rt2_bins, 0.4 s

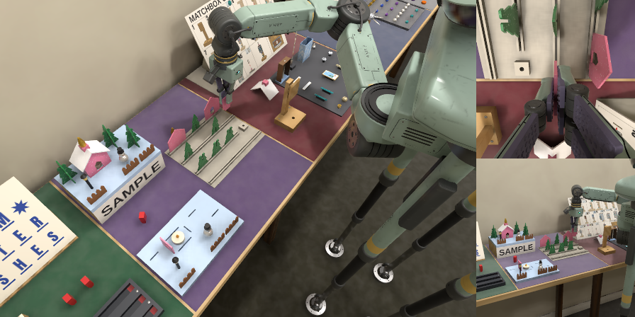R 659 -53 120, 0 0 -100, 98 -21 0, 2. Base. Camera 305 590 827, 25 -52 -82, -90 -44 0

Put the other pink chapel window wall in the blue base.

0 117 178 154 128 127 179 255 128 128 128
